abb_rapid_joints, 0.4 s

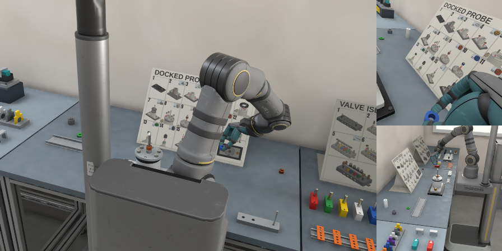R joints 22 12 -9 118 53 68 -80, 399 -29 1006, -25 42 -87, 86 52 0, 5, tips 13 26 104, 13 51 105, 5 37 55. Torso joints 563. Base. Camera -558 -126 1592, 85 19 -48, 27 -96 9
MoveAbsJ [21.7,11.6,-8.7,117.7,53.1,67.5,-80.4], vmax, fine, tool0;
g_MoveTo 5.4;
Set_thumb [13.1,25.8,104.0];
Set_index [13.1,50.9,105.1];
Set_middle [5.5,36.7,55.1];
Set_torso [562.6];
Set_base [0.0,0.0,0.0];

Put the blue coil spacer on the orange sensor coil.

MoveAbsJ [10.2,2.1,1.6,120.0,48.5,72.2,-74.2], vmax, fine, tool0;
g_MoveTo 0.0;
Set_thumb [13.7,32.7,102.3];
Set_index [14.0,44.6,103.3];
Set_middle [5.4,36.7,55.0];
